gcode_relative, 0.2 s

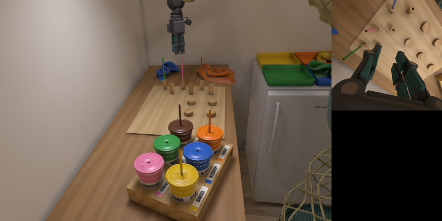R 801 -397 1075, 0 0 -100, -47 88 0, 34. Camera 555 854 1438, 23 -84 -49, -97 -22 -8

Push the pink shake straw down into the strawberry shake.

G91 G1 X5.3 Y-35.9 Z-3.4
